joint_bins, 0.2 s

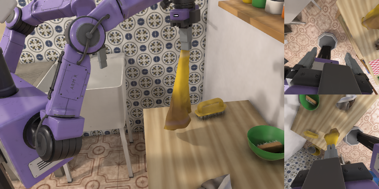R joints 154 -4 -25 54 56 -128 115, 527 -344 417, 0 -7 -100, -100 -3 0, 2. L joints 142 9 83 83 99 121 -146, 355 -52 357, 0 0 -100, 0 -100 0, 94. Torso joints 706. Camera -105 -764 684, 60 62 -51, 68 -73 -8

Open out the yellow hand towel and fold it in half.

128 128 128 128 128 128 128 14 128 128 128 128 128 128 128 255 128
